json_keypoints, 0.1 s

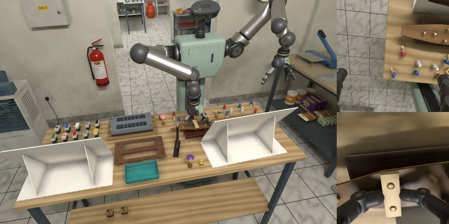R 457 -140 64, 1 9 -100, 3 100 9, 18, tips 0 -20 129, 23 79 144, 0 16 131, -23 79 144. L 418 343 266, 0 0 -100, 0 -100 0, 126, tips 0 76 145, 23 -102 129, 0 -74 147, -23 -102 129. Base. Camera 1380 -468 850, -80 15 -58, 20 98 -3
{"right": {"points": [455.6, -150.5, 183.8, 456.7, -158.9, 62.6, 457.7, -120.9, 65.9], "thumb": [0.0, -20.2, 128.7], "index": [23.0, 79.1, 144.3], "middle": [0.0, 15.6, 130.9], "ring": [-23.0, 78.7, 144.3]}, "left": {"points": [417.9, 343.2, 385.9, 417.7, 270.0, 266.0, 417.7, 416.1, 265.8], "thumb": [0.0, 75.5, 145.0], "index": [23.0, -102.4, 129.2], "middle": [0.0, -74.1, 146.5], "ring": [-23.0, -102.4, 129.2]}, "base": [0.0, 0.0, 0.000]}

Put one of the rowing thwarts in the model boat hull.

{"right": {"points": [455.7, -149.8, 183.4, 456.8, -162.0, 62.0, 458.0, -118.0, 65.7], "thumb": [0.0, -25.3, 128.2], "index": [23.0, 82.0, 143.3], "middle": [0.0, 19.6, 128.8], "ring": [-23.0, 82.1, 142.6]}, "left": {"points": [417.9, 343.2, 385.8, 417.9, 270.0, 265.9, 417.7, 416.1, 265.7], "thumb": [0.0, 75.7, 144.9], "index": [23.0, -103.1, 128.7], "ring": [-23.0, -103.1, 128.7]}, "base": [0.0, -0.1, 0.000]}
